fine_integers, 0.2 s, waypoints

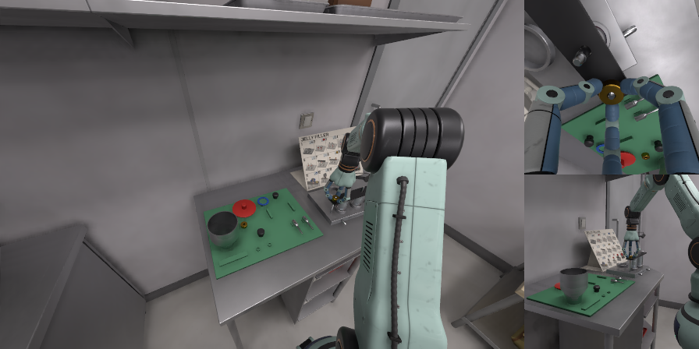R 366 -377 136, 0 0 -100, -33 94 0, 25, tips 0 -21 146, 18 10 146, -18 11 146. Base. Camera 48 167 665, 70 -39 -60, -49 -87 0
36587,-37697,13567,-5272,30955,-18,2522,0,-2076,14613,1768,965,14568,-1767,1122,14645,0,0,0

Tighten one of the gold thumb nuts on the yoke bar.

36450,-37736,13567,1964,31342,-22,948,0,-1276,14313,968,565,14168,-867,422,14145,-9,-16,-1
